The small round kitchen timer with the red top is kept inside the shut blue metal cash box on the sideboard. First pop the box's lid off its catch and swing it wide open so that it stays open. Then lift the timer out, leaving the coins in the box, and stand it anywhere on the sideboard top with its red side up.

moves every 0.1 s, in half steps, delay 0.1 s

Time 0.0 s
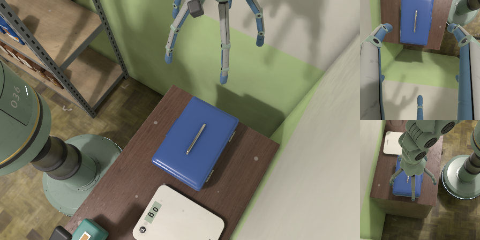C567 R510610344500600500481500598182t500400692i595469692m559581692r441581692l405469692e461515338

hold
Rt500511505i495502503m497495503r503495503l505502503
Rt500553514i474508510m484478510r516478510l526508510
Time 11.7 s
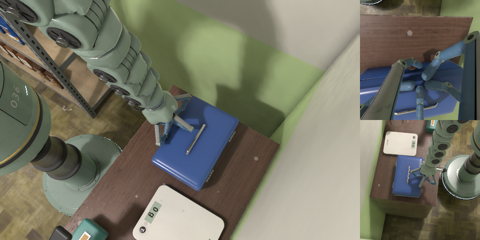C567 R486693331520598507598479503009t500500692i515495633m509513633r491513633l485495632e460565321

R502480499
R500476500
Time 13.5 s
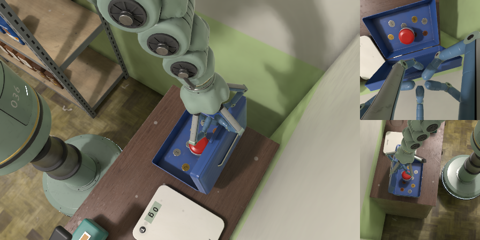C567 R517649312524597496595476482011t500503690i515495633m509513633r491513633l485495633e463535318

R536496477499506498500
R532500482
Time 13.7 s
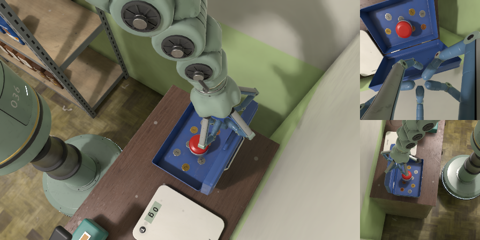C567 R520648309524597495595476480009t500502691i515495633m509513633r491513633l485495633e464536317

R523500488499502498500
R499502496503504501500
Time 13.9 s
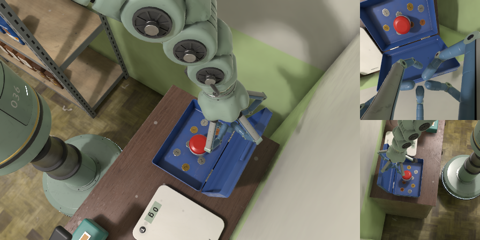C567 R524648307524597495595475479009t500501691i515495633m509513633r491513633l485495633e465538315

R477502508505506507500
R456506520507508514500
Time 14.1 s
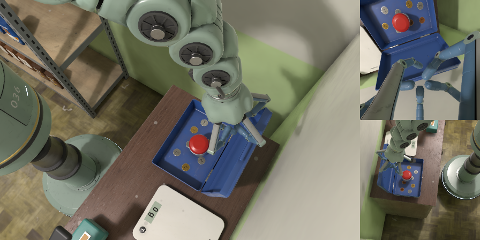C567 R524648307523597495594476477009t500501691i515495633m509513633r491513633l485495633e466538314

R447512525509510518500
R447518525509510518500
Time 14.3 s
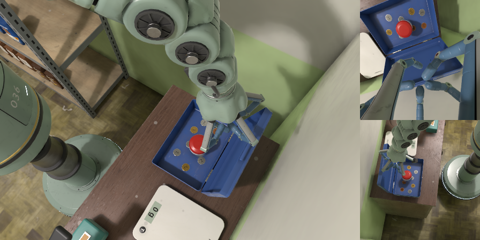C567 R520649309519598497595481474009t500500691i515495633m509513633r491513633l485495633e465537315

R451518524506508517500
R462516518505506515500
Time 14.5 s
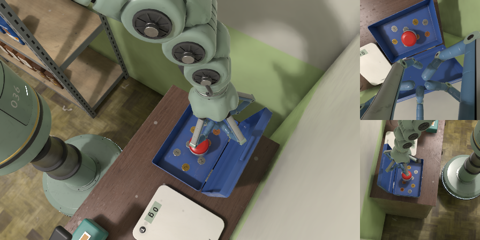C567 R514651312513599499595488470009t500500691i515495633m509513633r491513633l485495633e465537315

R474512509504504511500
R487506505
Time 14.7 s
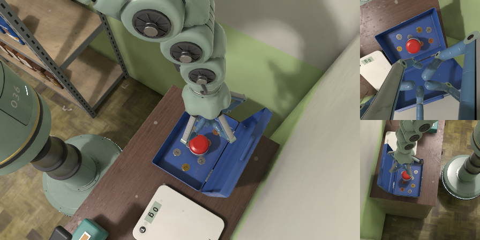C567 R508653314506600501594494467009t500500691i515495633m509513633r491513633l485495633e465538316

hold
hold
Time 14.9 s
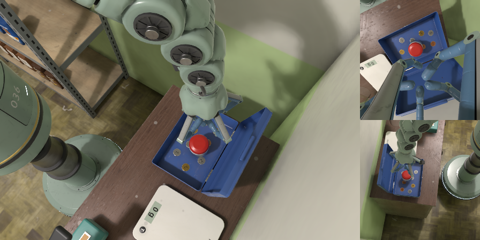C567 R507653314505600501594496467009t500500691i515495633m509513633r491513633l485495633e465538316

hold
Rt500499501i500500501m500500501r500500501l500500501
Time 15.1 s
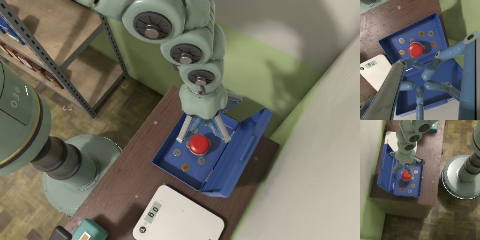C567 R507653314505600501594496467009t500500691i515495633m509513633r491513633l485495633e465538316

Rt500485505i504499516m503504516r497504516l496499516
Rt500456509i525492544m516522544r484522544l475492544
